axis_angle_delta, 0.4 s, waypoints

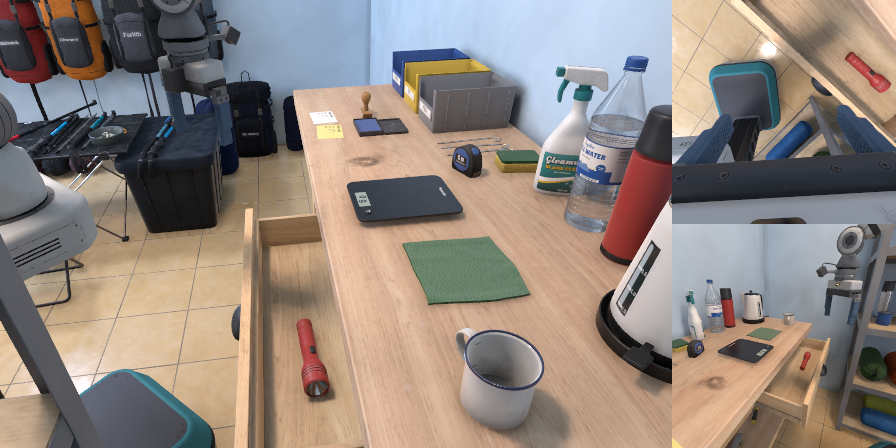R 309 -296 372, 0 0 -100, 0 -100 0, 110. Camera -165 -954 665, 67 52 -54, 60 -80 -2

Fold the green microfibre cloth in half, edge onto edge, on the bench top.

position: 0.4 -1.7 -0.4; rotation: -0.21 -0.55 -0.81 2.5; gripper: 9.8
